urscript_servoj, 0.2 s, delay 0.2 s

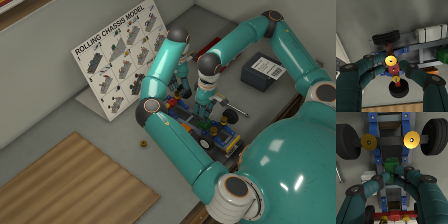R joints 119 54 -73 119 104 -89 -3, 390 -52 110, 0 2 -100, -8 100 2, 5, tips 0 -12 146, 12 11 147, -12 10 147. L joints 122 24 -70 65 -84 98 -122, 531 -70 131, 0 0 -100, -98 18 0, 25, tips 0 21 145, 12 -21 146, -12 -20 146. Torso joints 406. Base. Camera -257 808 1315, 46 -49 -74, -73 -68 -1
servoj([2.0743, 0.9393, -1.2694, 2.0710, 1.8211, -1.5535, -0.0508]) # right
rq_move(244) # right
set_thumb([0.000, -0.012, 0.146]) # right
set_index([0.012, 0.011, 0.147]) # right
set_middle([-0.012, 0.010, 0.147]) # right
servoj([2.1338, 0.4254, -1.2275, 1.1406, -1.4588, 1.7142, -2.1246]) # left
rq_move(205) # left
set_thumb([0.000, 0.021, 0.145]) # left
set_index([0.012, -0.021, 0.146]) # left
set_middle([-0.012, -0.020, 0.146]) # left
set_torso([0.406])
set_base([0.000, 0.000, 0.0000])

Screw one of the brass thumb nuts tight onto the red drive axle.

servoj([2.0640, 0.9318, -1.2850, 2.0750, 1.8030, -1.5492, -0.0471]) # right
rq_move(231) # right
set_thumb([0.000, -0.012, 0.145]) # right
set_index([0.012, 0.019, 0.151]) # right
set_middle([-0.012, 0.016, 0.149]) # right
servoj([2.1504, 0.4207, -1.2539, 1.1238, -1.4386, 1.7005, -1.2371]) # left
rq_move(203) # left
set_index([0.012, -0.020, 0.146]) # left
set_middle([-0.012, -0.021, 0.146]) # left
set_base([0.000, 0.000, 0.0003])
